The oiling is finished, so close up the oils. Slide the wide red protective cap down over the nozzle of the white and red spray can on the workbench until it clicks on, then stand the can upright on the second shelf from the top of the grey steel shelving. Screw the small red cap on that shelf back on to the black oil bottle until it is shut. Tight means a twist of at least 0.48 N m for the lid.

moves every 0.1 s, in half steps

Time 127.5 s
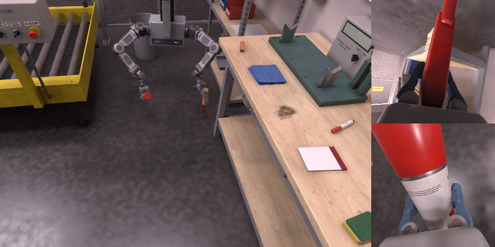C547 R429844643522574437406499466069e373762698 L552834647540555427588500548029e569751691

R530454444489508494500
R524462455490506496500
R520472469492504497500
R511482482
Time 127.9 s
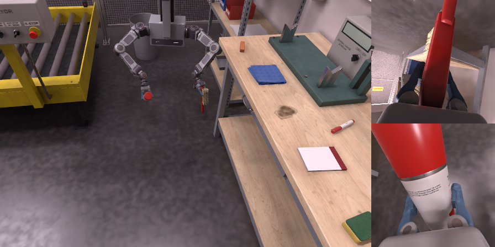C547 R433838636522570432405500469069e376762695 L552834647540555426588500548029e569752691

hold
hold
hold
R501488496496502499500
R501474492494504499500
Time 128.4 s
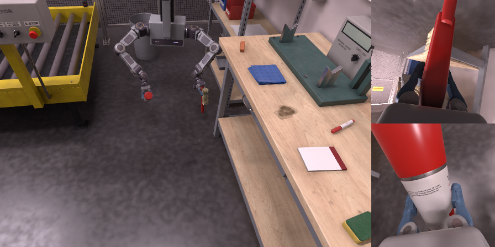C547 R433837635522569431405500469069e376761695 L552834647540555426588500548029e569751691

R502456486488504498500
R503444482484506497500
R501436480482506497500e486486508
R501430480480506497500
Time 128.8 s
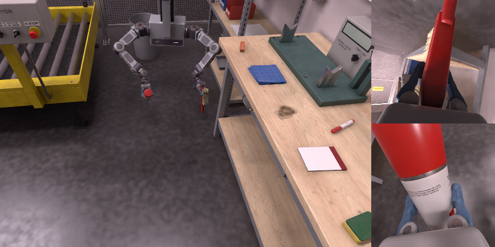C547 R433829633521564426404499472069e375759695 L552834647540555426588500548029e569751691

R501428480480506497500
R501428480480506497500
R501430480480508497500
R504428478480508497500
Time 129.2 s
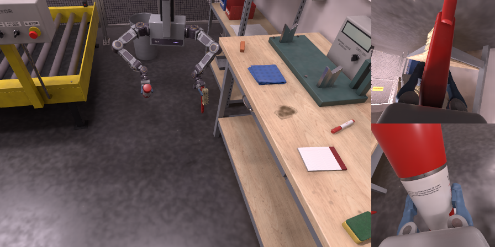C547 R434817630519555418403498476069e373756696 L552834647540555426588500548029e569751691

R505430481480506497500
R505428481480506497500e496488501
R505428481480506497500
R503428480480508497500
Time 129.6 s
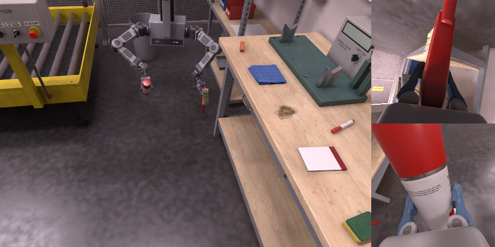C547 R434806626517545412402498480069e372753696 L552834647540554426588500548029e569751691

R503428480480506497500
R502428478480506497500
R502428478480506497500
R501428480480506497500
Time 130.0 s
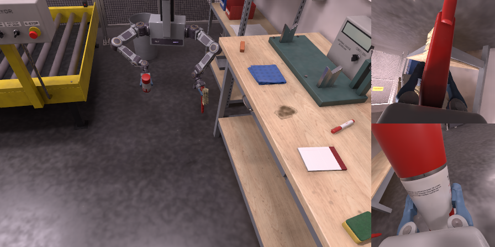C547 R435794623514534407401498484069e372750695 L552834647540555426588500548029e569751691

R501428480480508497500e503486494
R501428480480508497500
R501428480480508497500
R503426480480506497500
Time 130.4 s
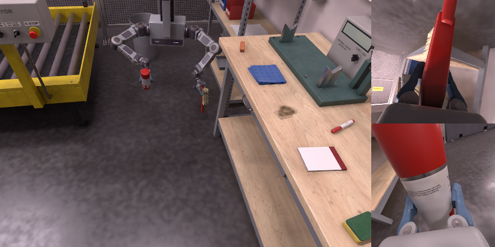C547 R435782620511524403401498488069e373747694 L552834647540555427588500548029e569751691

R503428480480506497500
R501428480480506499500
R502428478480506497500e512482490
R500428478480506497500
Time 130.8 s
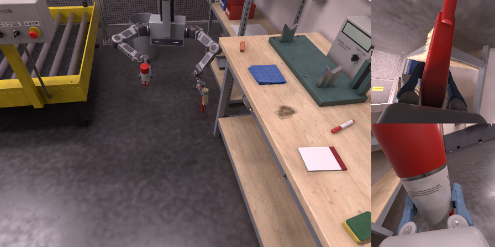C547 R435770617508512401400499492069e374743693 L552834647540554426588500548029e569751691

R500434480482506497500
R501440484482506497500
R502452488486506498500
R503464492490504498500
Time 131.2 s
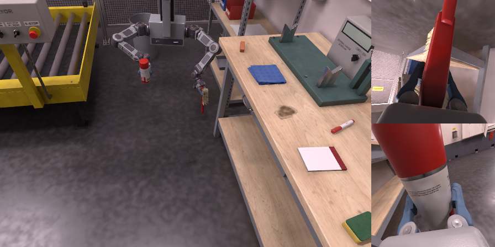C547 R435760614505503400400500495069e376740691 L552834647540555426588500548029e568751690

R503478496494502499500
hold
hold
hold
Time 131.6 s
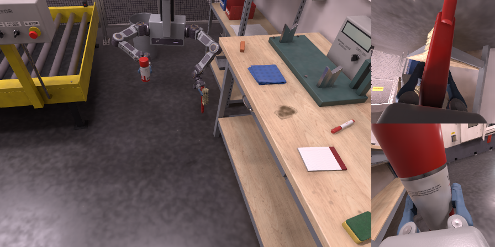C547 R436757614504500400400500496069e377739691 L552834647540555426588500548029e568751690

hold
L499502508503504496500
L497504516505508493500
L495508528508512489500
L493512537513516486500
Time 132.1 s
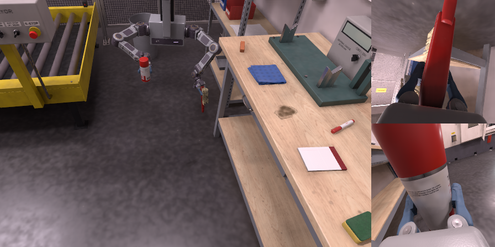C547 R436757614504500400400500496069e377739691 L551834649539555426589496545029e567750690

L492516543515520484500
L494516546515522482500
L494514546515522482500
L494514546515520482500
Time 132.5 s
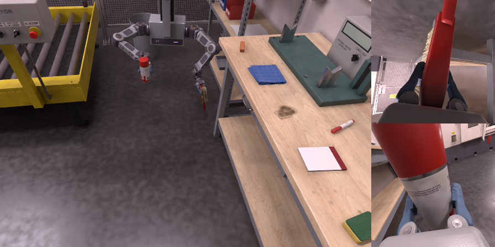C547 R436757614504500400400500496069e377739691 L550837657536557426593484533029e564750687

L494512546515520482500
L494512546514522480500
L494512546514522480500
L494512544515522482500
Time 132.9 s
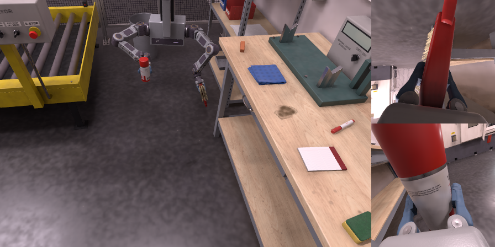C547 R436757614504500400400500496069e377739691 L549839664533560427594471519029e561751685

L494510546515520482500
L492510545515520482500
L494510546515520482500
L496510548515522482500
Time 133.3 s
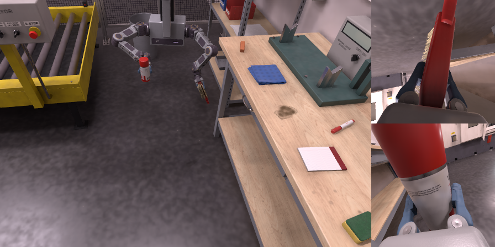C547 R436757614504500400400500496069e377739691 L548841672531563429592461505029e559753685

L496508546515522482500
L494508544516522480500
L494508544516520480500
L496508544516520480500
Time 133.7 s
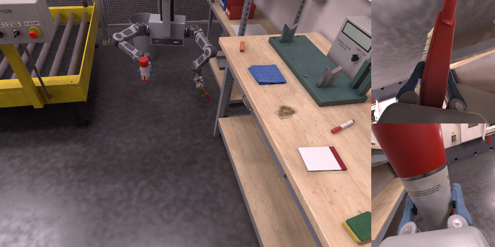C547 R436757614504500400400500496069e377739691 L547843680529566431587451490029e559756685

L496506546515522482500
L494506546515522482500
L494504544515522482500
L495502542513520482500
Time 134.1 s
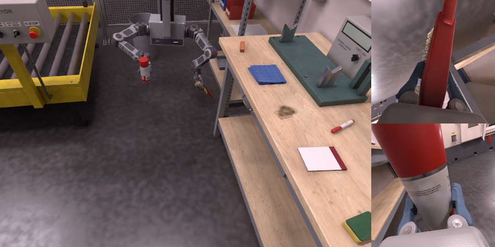C547 R436757614504500400400500496069e377739691 L546844688527569433579444475029e560760686

L499502542515522482500
L499502542515520482500
L501500543518516481500
L505500543518512479500
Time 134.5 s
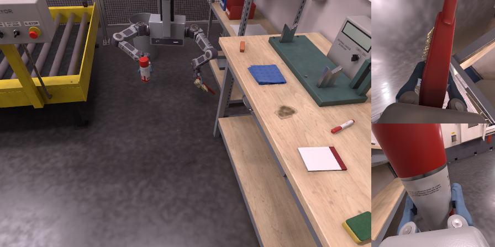C547 R436757614504500400400500496069e377739691 L545844695527572436569439461029e562762689

L516498549520508479500
L525498553520506479500
L539496554522504479500
L550494553522504479500
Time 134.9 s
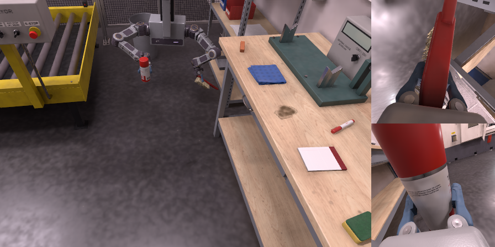C547 R436757614504500400400500496069e377739691 L549844703534575444560437451029e569764696

L563492556522502478500e540490536
L571492557522502478500
L581492559522502478500
L585492560522502478500
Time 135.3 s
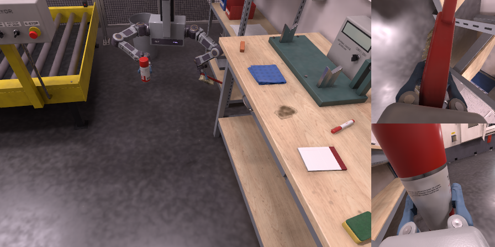C547 R436757614504500400400500496069e377739691 L560843713542578453551437442029e574762700

L589492558521502475500
L592492557521502475500
L596494557523502476500
L598496556522502478500
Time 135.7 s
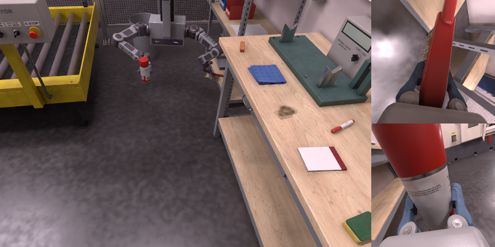C547 R436757614504500400400500496069e377739691 L575842723551577461542439433029e574761700

L598494554523502476500
L596494553523504476500
L593494551523502476500
L589494550523502476500
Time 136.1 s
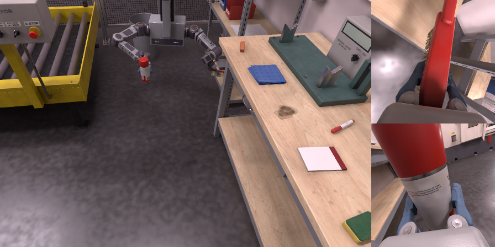C547 R436757614504500400400500496069e377739691 L590841732560574470533443425029e570765697

L581494547523502476500
L573494545522504478500
L563496544524504480500
L553500544525504484500
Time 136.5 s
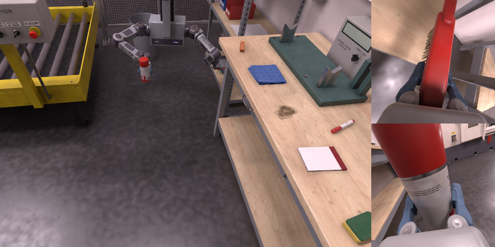C547 R436757614504500400400500496069e377739691 L603840740568570478525450417029e569769698

L545510542528504491500e450556495
L539520541529504497500
L536532537531504499500
L532542536532504502500
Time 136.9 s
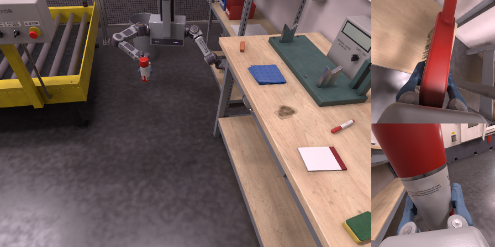C547 R436757614504500400400500496069e377739691 L610843748570571487521463410029e559780698

L530552536532504502500
L528560535532504502500
L526568535532504502500
L521574532532504504500
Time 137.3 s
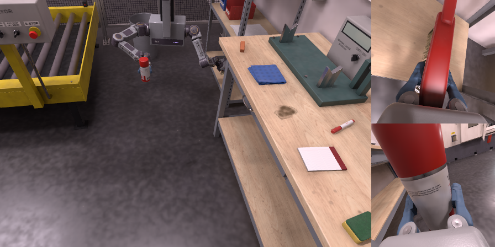C547 R436757614504500400400500496069e377739691 L615853754569573498519480404029e550790702

L515572529530504503500
L510564524528504503500
L507550517522504502500
L506536511516502501500
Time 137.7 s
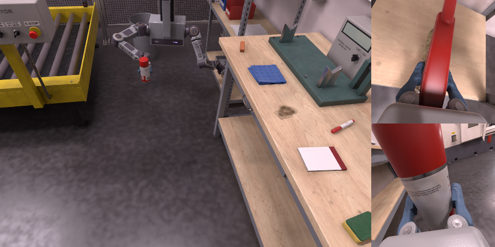C547 R436757614504500400400500496069e377739691 L618864759567573508516496401029e548795709

L503522507510502500500
hold
L500502500502500500500
hold
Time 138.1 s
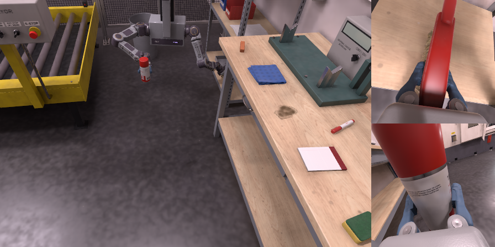C547 R436757614504500400400500496069e377739691 L618867759567573511516500401029e547796711

hold
hold
L506504501
L512510502
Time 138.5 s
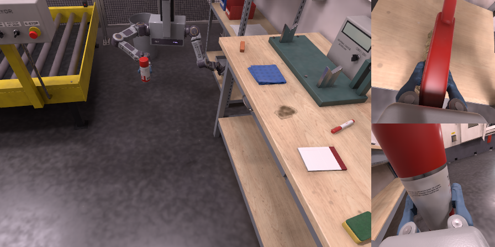C547 R436757614504500400400500496069e377739691 L619867759567574511516500401029e548796711

L520518503
L524524504500500500500
L526528504500500502500
L524532502
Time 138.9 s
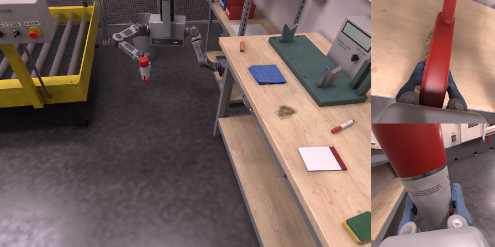C547 R436757614504500400400500496069e377739691 L623871760566574511516500401029e550798715

L522534504500500502500
L520536503
L516534503
L514530502
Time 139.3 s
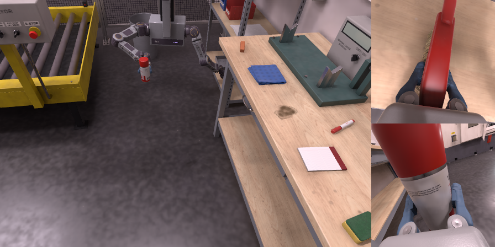C547 R436757614504500400400500496069e377739691 L626878761566575510516500401029e553799722

L510524500
L508516499
L504508499
hold
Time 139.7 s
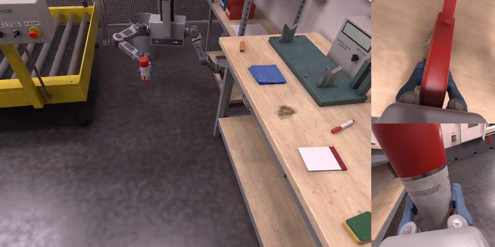C547 R436757614504500400400500496069e377739691 L627881761566575510516500401029e554799726

L500500500500500500500
hold
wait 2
L500500500500500500539
hold
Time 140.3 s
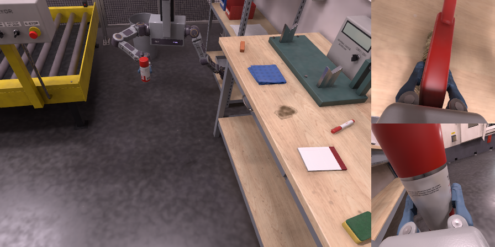C547 R436757614504500400400500496069e377739691 L627881761565575510516500401033e554799727

hold
L500500498
hold
hold
